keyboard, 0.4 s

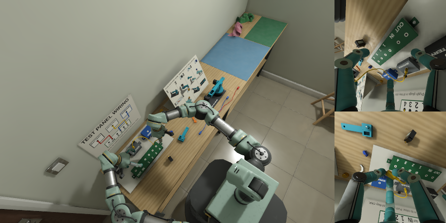R -153 1064 464, 0 100 3, -77 2 -64, 16, tips 0 -21 147, 13 6 149, -12 6 149. L -326 1096 321, 34 92 21, -78 40 -48, 104, tips 0 60 147, 52 -30 147, -52 -30 146. Base. Camera 2069, -9 85 52, 99 10 0

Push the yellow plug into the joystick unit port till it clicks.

R> a9 f9 s5 i7 q12 l7 x15
